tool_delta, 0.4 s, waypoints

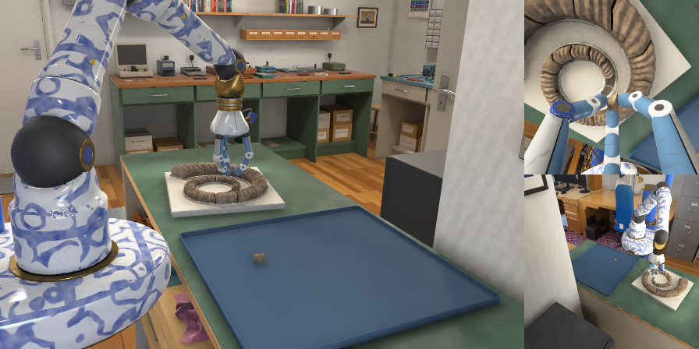R -74 357 1101, -1 100 -1, 43 0 -90, 13, tips 0 -15 147, 15 9 147, -9 6 145. Base. Camera 441, 1 32 95, 100 -2 0

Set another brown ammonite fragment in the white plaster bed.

R502496517500500526487t500502499i496496498m502500499 B500500500
